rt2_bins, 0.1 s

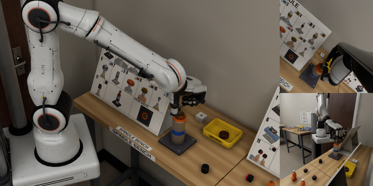R 522 -13 169, 5 6 -100, 80 60 8, 11, tips 24 43 154, 25 89 157, 8 61 105, -14 57 94, -30 56 84. Base. Camera 23 -1036 1078, 25 76 -60, 95 -31 1

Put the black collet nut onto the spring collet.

0 126 127 135 128 128 128 236 128 128 128 128 128 128 128 128 128 128 128 128 128 128 128 128 128 128
